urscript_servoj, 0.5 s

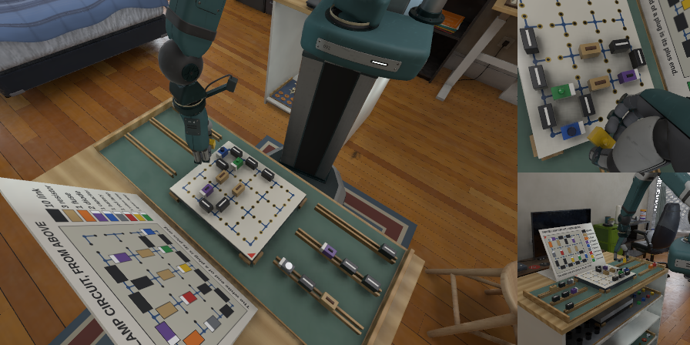R joints 28 45 107 28 -47, 435 -218 105, -57 -20 -80, 76 26 -60, 11, tips 16 47 122, 23 71 100, 5 74 105. Torso joints 716. Base. Camera 785 68 599, -53 -20 -83, -43 90 5
servoj([0.4933, 0.7779, 1.8665, 0.4930, -0.8216])
rq_move(227)
set_thumb([0.016, 0.047, 0.122])
set_index([0.023, 0.071, 0.100])
set_middle([0.005, 0.074, 0.105])
set_torso([0.716])
set_base([0.000, 0.000, 0.0000])

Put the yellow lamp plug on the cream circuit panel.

servoj([0.3797, 0.7455, 1.9379, 0.4599, -1.0469])
rq_move(255)
set_thumb([0.018, 0.056, 0.118])
set_index([0.023, 0.069, 0.099])
set_middle([0.005, 0.072, 0.105])
set_base([0.000, 0.000, -0.0001])
